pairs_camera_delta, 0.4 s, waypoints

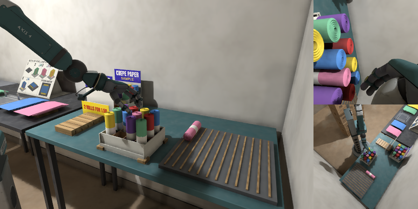R -90 9 755, 64 77 -2, 52 -41 75, 44, tips 16 17 125, 22 76 125, 4 76 125. Base. Camera 432, 0 -95 -32

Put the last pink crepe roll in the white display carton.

position x=+54 y=-19 z=+12 rotation rx=+20.7 ry=+11.6 rz=+16.2 grip=-1 thumb thumb_x=+0 thumb_y=+0 thumb_z=+0 index index_x=+0 index_y=+1 index_z=+0
